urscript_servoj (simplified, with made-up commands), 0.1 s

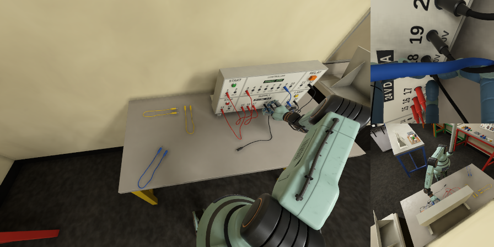R joints 51 71 72 99 55 59, 583 -432 65, 88 16 -44, -47 26 -84, 16, tips 0 -17 132, 14 8 131, -14 8 132. Torso joints 320. Base. Head -9 54. Camera 40 199 762, 58 -9 -81, -15 -99 0
servoj([0.8908, 1.2361, 1.2557, 1.7306, 0.9575, 1.0383])
rq_move(226)
set_thumb([0.000, -0.017, 0.132])
set_index([0.014, 0.008, 0.131])
set_middle([-0.014, 0.008, 0.132])
set_torso([0.320])
set_base([0.000, 0.000, 0.0000])
set_head([-0.1511, 0.9486])

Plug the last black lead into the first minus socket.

servoj([0.8976, 1.2254, 1.2753, 1.7316, 0.9627, 1.0283])
rq_move(208)
set_thumb([0.000, -0.020, 0.134])
set_index([0.018, 0.010, 0.132])
set_middle([-0.018, 0.010, 0.133])
set_base([0.000, 0.000, -0.0002])
set_head([-0.1482, 0.9479])
